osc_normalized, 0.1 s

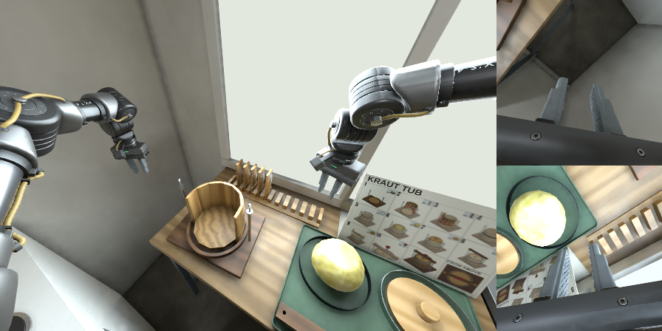R 500 -195 314, -1 -1 -100, 71 71 -1, 25. L 624 504 239, 0 0 -100, -14 99 1, 30. Base. Camera 137 8 682, 78 7 -62, 9 -100 0

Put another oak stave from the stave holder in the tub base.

[0.000, 0.000, 0.000, 0.000, 0.000, 0.000, 0.55, 0.000, 0.000, 0.000, 0.000, 0.000, 0.000, 0.46, 0.000, 0.000, -0.094]
